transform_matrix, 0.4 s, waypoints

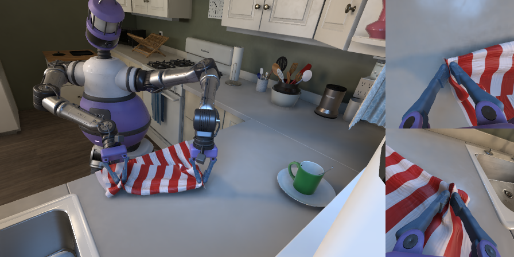R 581 300 944, 74 52 -43, 58 -82 0, 3. L 540 575 966, 19 5 -98, 25 -97 0, 2. Camera 1100 587 1471, -87 -9 -49, -14 99 7
right matrix: 0.350 0.579 0.736 0.581 0.248 -0.815 0.523 0.300 0.903 0.000 -0.429 0.944; gripper: 0.003
left matrix: 0.949 0.252 0.188 0.540 0.246 -0.968 0.053 0.575 0.195 -0.004 -0.981 0.966; gripper: 0.002

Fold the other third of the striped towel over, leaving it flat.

right matrix: 0.350 0.579 0.736 0.577 0.248 -0.815 0.523 0.302 0.903 -0.001 -0.429 0.936; gripper: 0.006
left matrix: 0.971 0.196 0.135 0.558 0.194 -0.981 0.031 0.590 0.139 -0.003 -0.990 0.937; gripper: 0.000
